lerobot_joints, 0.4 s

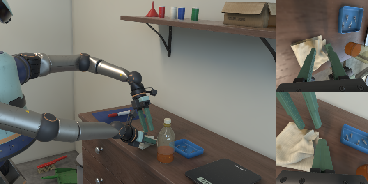R joints 65 -22 -89 31 -116 14 -6, 573 280 16, 51 72 -47, 85 -49 17, 0. L joints 82 64 -90 86 -81 54 66, 547 322 54, 37 -34 -87, 65 -57 50, 34. Torso joints 307. Camera 727 -935 581, -17 95 -28, 98 19 3
{"right_j1.pos": 64.7, "right_j2.pos": -22.4, "right_j3.pos": -89.3, "right_j4.pos": 31.1, "right_j5.pos": -116.1, "right_j6.pos": 13.6, "right_j7.pos": -6.2, "right_grip.pos": 0, "left_j1.pos": 81.6, "left_j2.pos": 64.0, "left_j3.pos": -90.1, "left_j4.pos": 86.2, "left_j5.pos": -80.9, "left_j6.pos": 54.5, "left_j7.pos": 66.4, "left_grip.pos": 42, "t1.pos": 306.9}

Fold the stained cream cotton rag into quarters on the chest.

{"right_j1.pos": 64.7, "right_j2.pos": -22.4, "right_j3.pos": -89.3, "right_j4.pos": 31.0, "right_j5.pos": -116.0, "right_j6.pos": 13.8, "right_j7.pos": -6.2, "right_grip.pos": 0, "left_j1.pos": 89.3, "left_j2.pos": 54.3, "left_j3.pos": -95.1, "left_j4.pos": 76.7, "left_j5.pos": -82.6, "left_j6.pos": 69.2, "left_j7.pos": 69.4, "left_grip.pos": 42, "t1.pos": 306.4}
